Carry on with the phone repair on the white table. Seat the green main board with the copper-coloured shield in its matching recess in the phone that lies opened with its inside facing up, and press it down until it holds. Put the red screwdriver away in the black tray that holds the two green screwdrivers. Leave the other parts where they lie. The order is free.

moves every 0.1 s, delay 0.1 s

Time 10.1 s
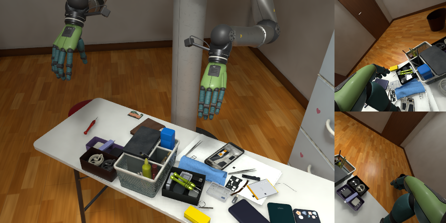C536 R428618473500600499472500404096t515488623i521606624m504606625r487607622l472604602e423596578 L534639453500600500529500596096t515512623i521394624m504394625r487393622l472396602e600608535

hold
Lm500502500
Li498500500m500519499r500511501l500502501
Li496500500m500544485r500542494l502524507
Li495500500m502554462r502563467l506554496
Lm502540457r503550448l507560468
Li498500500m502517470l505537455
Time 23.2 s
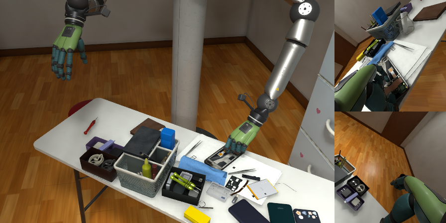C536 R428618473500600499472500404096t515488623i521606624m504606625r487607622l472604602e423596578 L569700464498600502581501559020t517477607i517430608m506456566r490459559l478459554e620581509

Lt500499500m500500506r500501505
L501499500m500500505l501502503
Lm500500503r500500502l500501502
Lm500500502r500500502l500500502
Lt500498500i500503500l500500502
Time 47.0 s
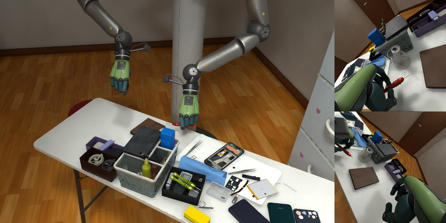C536 R460672520500600495497495400010t518529606i518565607m507543574r490540566l478539559e406588603 L520692489500600495513505599000t518465605i519444607m506456563r490459557l479460551e597613550

L523491480499505501500
L530488473499507501500
L534487467499508500500e533480475
L532486462499509500500e530477470
L524488459500509501500
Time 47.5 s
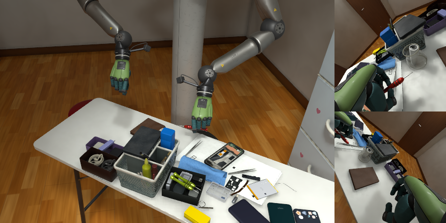C536 R460672520500600495497495400010t518529606i518565607m507543574r490540566l478539559e406588603 L534687477499600494523507597000t518465606i519444607m506455563r490457556l478459551e610607542

L515491457499509501500
L505494457499509501500
L497496458499509500500
L491498461499508500500
L487499462499507501500
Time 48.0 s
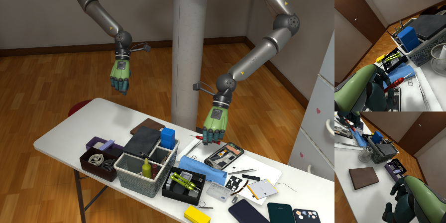C536 R460672520500600495497495400010t518529606i518565607m507543574r490540566l478539559e406588603 L540683454497600493539508592000t518465606i519444607m506455563r490457556l478459551e613598525

L487500463500506501500
L487500464500506500500
L486500464499507500500
L487500465499507500500
L490499472499505500500
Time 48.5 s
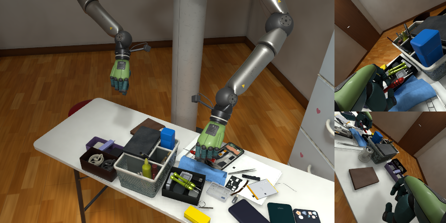C536 R460672520500600495497495400010t518529606i518565607m507543574r490540566l478539559e406588603 L533683433495600492551509586000t518465606i519444607m506455563r490457556l478459551e599592508

L493499479499503501500
L497500490
L499499496
L500500500
hold
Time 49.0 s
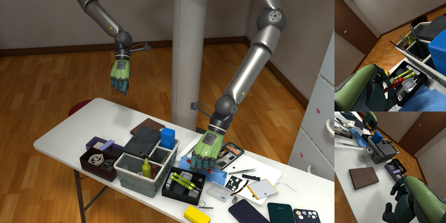C536 R460672520500600495497495400010t518529606i518565607m507543574r490540566l478539559e406588603 L530683424494599492555510583000t518465606i519444607m506455563r490457556l478459551e590587499

L499501501
L497507500
L495513500
L492516501
L492518501500499499500
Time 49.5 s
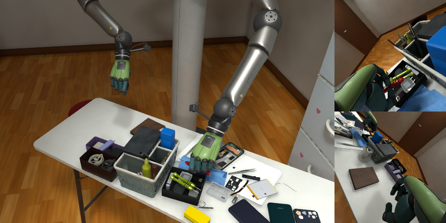C536 R460672520500600495497495400010t518529606i518565607m507543574r490540566l478539559e406588603 L528686424494599492555510583000t518465606i519444607m506455563r490457556l478459551e586587499

L493515500
L494511501500499500500e473495496
L495509501e472494496
L495505499e475497499
L495503499e483500501
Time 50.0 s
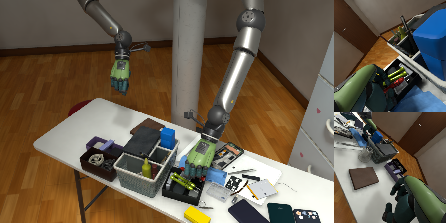C536 R460672520500600495497495400010t518529606i518565607m507543574r490540566l478539559e406588603 L525693425494599492554510583000t518465606i519444607m506455563r490457556l478459551e571587498

L497502501e490501502
Le496501501
hold
hold
L501502500500503500500
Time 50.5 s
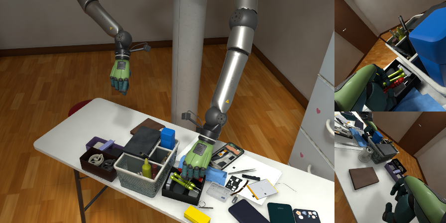C536 R460672520500600495497495400010t518529606i518565607m507543574r490540566l478539559e406588603 L523694424494599492554510584000t518465606i519444607m506455563r490457556l478459551e566586498

L502502499500505500500
L500500498500506500500e484510512
L498499499500505500500e489510512
Le496505505
hold
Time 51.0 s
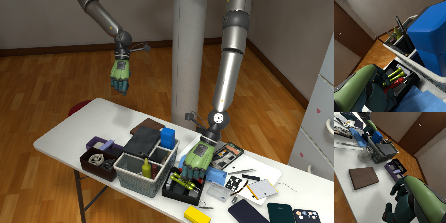C536 R460672520500600495497495400010t518529606i518565607m507543574r490540566l478539559e406588603 L523694424494599492561511579000t518465606i519444607m506455563r490457556l478459551e560589502

hold
Lt500494498i501506498
Lt500497499i500503499
Lt500501500i500500499
Li500499499
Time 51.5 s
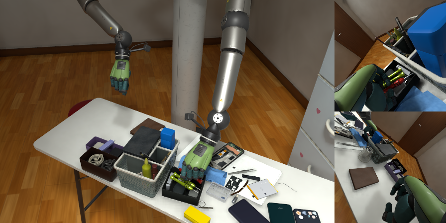C536 R460672520500600495497495400010t518529606i518565607m507543574r490540566l478539559e406588603 L523694424494599492561511579001t517465606i518444608m506455563r490457556l478459551e560589502

Lt501502500i500498499
Lt501503501i500498500
Lt500502500
Li500498500m500501503r500502502l500501501
Lt499499499m500500506r500501504l500501503
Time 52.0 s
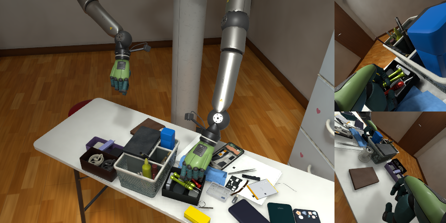C536 R460672520500600495497495400010t518529606i518565607m507543574r490540566l478539559e406588603 L523694424494599492561511579005t518468606i518441607m506455563r490457556l478459551e560589502

L505498499t500499500i500498500m500500506r500501503l501502507e511490488
L505492500m500500506r500501506e526478476
L501485499m500501505e533478477
L501481500501501500500m500501504r500500503l500500502e539485486
L505478500r500500502l500500502e544491493
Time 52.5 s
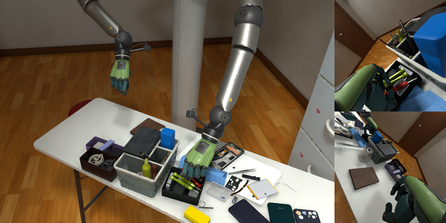C536 R460672520500600495497495400010t518529606i518565607m507543574r490540566l478539559e406588603 L525690424494599492561510579005t518467606i518439607m506456572r490459563l479461558e569583495

L509475499501500500500r500500502e545493497
L514469503503500498500e548488498
L520461505503500497500r500500502e551478496
L522461507503500498500
L519466508504500498500
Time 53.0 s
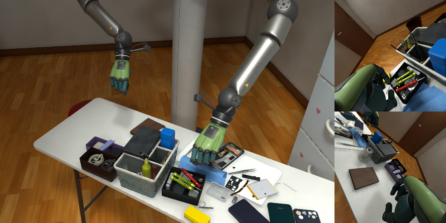C536 R460672520500600495497495400010t518529606i518565607m507543574r490540566l478539559e406588603 L532673425497600495561505579005t518467606i518438607m506456574r490459566l479461560e595576493

L514475506504500498500
L511483504503500498500
L506492503
hold
hold
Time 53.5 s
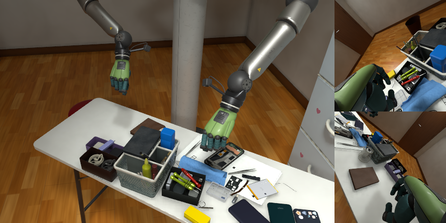C536 R460672520500600495497495400010t518529606i518565607m507543574r490540566l478539559e406588603 L538663428500600500561500579005t518467606i518438607m506456574r490459566l479461560e607566491

hold
L500500500
hold
hold
hold
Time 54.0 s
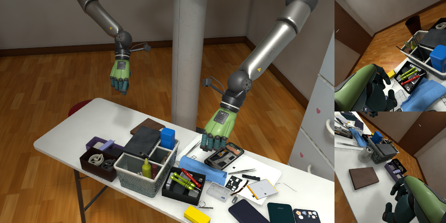C536 R460672520500600495497495400010t518529606i518565607m507543574r490540566l478539559e406588603 L538663428500600500561500579005t518467606i518438607m506456574r490459566l479461560e607566491

hold
hold
hold
hold
hold
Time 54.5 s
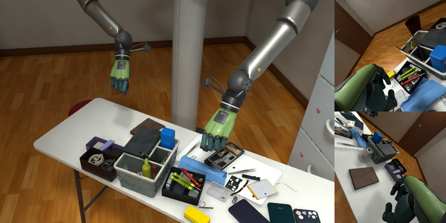C536 R460672520500600495497495400010t518529606i518565607m507543574r490540566l478539559e406588603 L538663428500600500561500579005t518467606i518438607m506456574r490459566l479461560e607566491

done
